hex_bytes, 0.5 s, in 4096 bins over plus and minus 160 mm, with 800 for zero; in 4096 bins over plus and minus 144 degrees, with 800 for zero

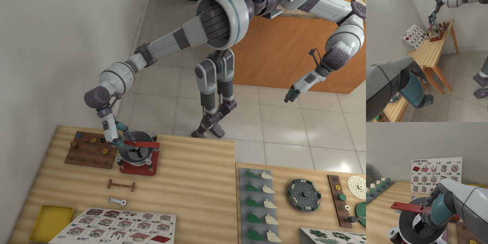R -213 927 415, 59 80 -12, -12 -6 -99, 8, tips 22 38 152, 24 78 155, 9 55 79. L 587 887 667, -3 100 1, 78 2 62, 23, tips 21 -28 153, 22 -88 154, 9 -54 93. Base. Camera 1113, 3 87 50, 100 -3 0

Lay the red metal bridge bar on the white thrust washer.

7A17F7878800800800FFF800800800800800800800800800800800800800800800CDF800800800800800800800800800800800800
